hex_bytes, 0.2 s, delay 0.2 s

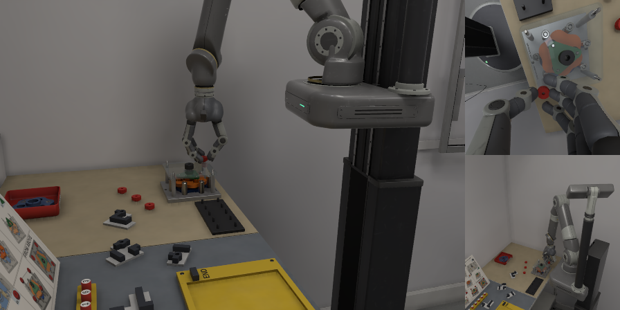R -80 371 1295, 0 100 -1, -100 0 1, 19, tips 0 -20 175, 30 10 176, 0 22 179, -30 11 176. Base. Camera 467, 0 28 96, 100 -2 0

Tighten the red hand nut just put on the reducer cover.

80B80C7FF7FC7E6D6DF8C800800800800800800800800800800800800800800800
